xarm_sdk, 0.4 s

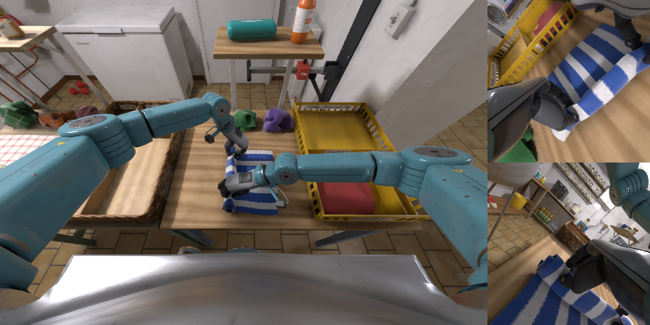R 336 46 52, 0 32 -95, 0 95 32, 8, tips 16 38 123, 21 61 125, 4 61 125. L 507 46 51, 0 32 -95, 0 95 32, 7, tips 16 -36 124, 21 -59 124, 4 -58 124. Base. Head 0 57. Camera 127 0 580, 54 0 -84, 0 -100 0
right.set_servo_cartesian([336.2, 45.9, 51.5, 161.4, -0.1, 179.8])
right.set_gripper_position(68)
right.move_thumb(16.0, 38.1, 122.5)
right.move_index(21.2, 60.6, 124.8)
right.move_middle(4.3, 61.1, 125.1)
left.set_servo_cartesian([507.0, 45.6, 51.0, 161.4, 0.1, -180.0])
left.set_gripper_position(63)
left.move_thumb(16.3, -36.2, 123.7)
left.move_index(20.8, -58.6, 124.5)
left.move_middle(4.0, -58.1, 124.2)
base.move(0.0, 0.0, 0.0)
head.move(0.0, 57.3)

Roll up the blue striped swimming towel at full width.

right.set_servo_cartesian([336.5, 23.8, 42.9, 154.2, -0.2, 179.7])
right.set_gripper_position(0)
right.move_thumb(17.4, 49.9, 118.7)
right.move_index(20.5, 49.5, 120.8)
right.move_middle(4.5, 55.3, 122.6)
left.set_servo_cartesian([506.9, 23.6, 43.2, 154.2, 0.0, -180.0])
left.set_gripper_position(0)
left.move_thumb(17.3, -52.2, 117.6)
left.move_index(20.6, -48.8, 121.4)
left.move_middle(4.8, -54.3, 122.3)
base.move(0.0, -0.1, 0.0)
